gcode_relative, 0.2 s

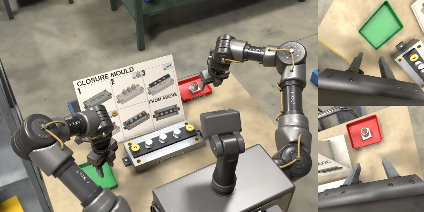R 643 -327 1007, 34 -3 -94, -9 -100 0, 60. L 447 220 1006, 0 0 -100, 50 -86 0, 46. Base. Camera -491 430 2299, 63 -29 -72, -44 -90 -3

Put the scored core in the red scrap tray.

M2
